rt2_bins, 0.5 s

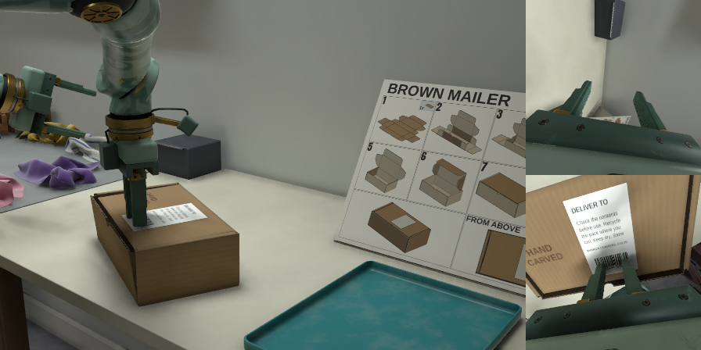R 474 -17 873, 1 0 -100, -5 -100 0, 28. L 474 294 975, 93 12 -34, 34 4 94, 70. Base. Camera 219 -890 1196, 46 84 -28, 88 -47 0

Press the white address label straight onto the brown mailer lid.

0 126 128 128 128 128 128 189 128 128 128 128 128 128 92 128 128 128
